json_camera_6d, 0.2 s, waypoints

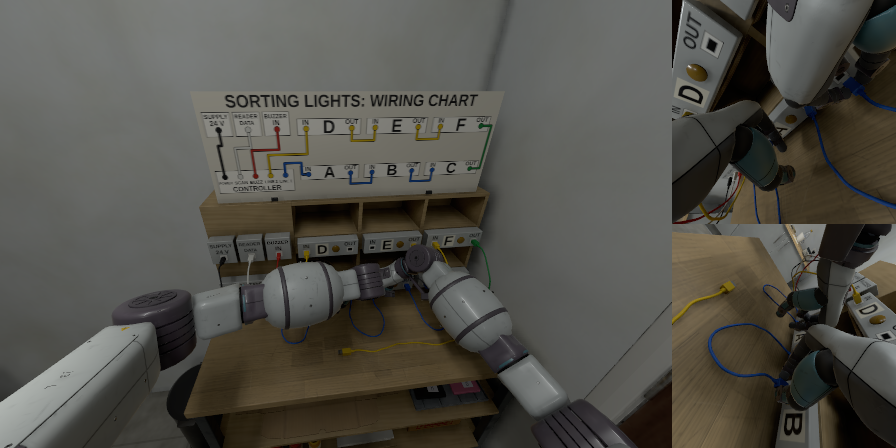R 128 249 877, -6 59 80, -100 -3 -5, 3, tips 20 40 153, 24 71 155, 9 56 79. L -19 269 826, -39 82 43, 27 55 -79, 14, tips 22 -34 153, 23 -82 155, 9 -54 93. Base. Head 0 29. Camera 695, 0 -88 -48
{"right": {"position": [0.128, 0.249, 0.877], "rotation": [0.005, 0.805, -0.593, -0.998, -0.034, -0.054], "gripper": 0.003, "thumb": [0.020, 0.040, 0.153], "index": [0.024, 0.071, 0.155], "middle": [0.009, 0.056, 0.079]}, "left": {"position": [-0.019, 0.269, 0.826], "rotation": [0.882, 0.190, 0.431, 0.270, 0.546, -0.793], "gripper": 0.014, "thumb": [0.022, -0.034, 0.153], "index": [0.023, -0.082, 0.155], "middle": [0.009, -0.054, 0.093]}, "base": [0.000, 0.000, 0.000], "head": [-0.001, 0.501]}

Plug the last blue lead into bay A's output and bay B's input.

{"right": {"position": [0.127, 0.247, 0.878], "rotation": [0.005, 0.797, -0.603, -0.998, -0.034, -0.054], "gripper": 0.000, "thumb": [0.021, 0.047, 0.152], "index": [0.025, 0.065, 0.153], "middle": [0.009, 0.056, 0.080]}, "left": {"position": [-0.019, 0.269, 0.826], "rotation": [0.882, 0.190, 0.431, 0.270, 0.547, -0.793], "gripper": 0.014, "thumb": [0.021, -0.033, 0.153], "index": [0.023, -0.082, 0.155], "middle": [0.009, -0.055, 0.092]}, "base": [0.000, 0.000, 0.000], "head": [-0.001, 0.501]}
